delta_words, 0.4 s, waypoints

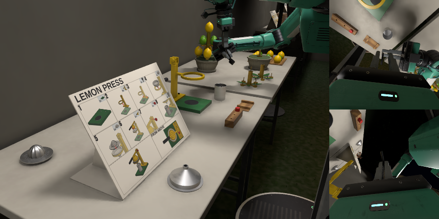R 308 274 1327, 4 2 -100, 86 -52 3, 5. L 283 219 1320, 13 99 2, -3 -1 100, 26. Base. Camera 500, 0 39 92, 100 0 0

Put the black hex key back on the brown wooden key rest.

R right 13 down 31 near 20 tipaway 12 ccw 5 tipleft 25 close 5 L left 33 up 15 near 53 tipaway 0 B500500500
